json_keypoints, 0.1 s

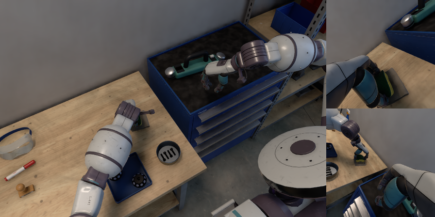R 620 -63 219, 1 0 -100, 87 50 1, 20, tips 22 38 153, 30 78 154, 6 78 154. L 771 279 31, 0 -1 -100, -98 19 0, 58, tips 21 -17 153, 30 -95 155, 6 -95 155. Camera 121 438 1032, 51 -26 -82, -49 -87 -3
{"right": {"points": [619.3, -63.2, 339.1, 602.8, -72.5, 218.9, 637.2, -52.7, 219.2], "thumb": [21.5, 37.8, 153.0], "index": [29.7, 77.8, 154.3], "middle": [5.7, 78.1, 154.2]}, "left": {"points": [770.7, 280.4, 150.8, 732.2, 287.0, 30.8, 808.8, 271.9, 30.8], "thumb": [21.1, -16.6, 153.4], "index": [29.8, -94.9, 154.9], "middle": [6.0, -95.1, 154.7]}}

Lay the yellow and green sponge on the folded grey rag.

{"right": {"points": [619.3, -63.1, 339.1, 602.9, -72.4, 218.9, 637.1, -52.7, 219.2], "thumb": [21.5, 38.0, 153.2], "middle": [5.7, 77.2, 154.2]}, "left": {"points": [770.6, 280.5, 150.8, 726.4, 288.2, 30.8, 814.4, 270.9, 30.8], "thumb": [21.1, -6.6, 155.4], "index": [29.8, -106.9, 156.9], "middle": [6.0, -109.1, 155.7]}}
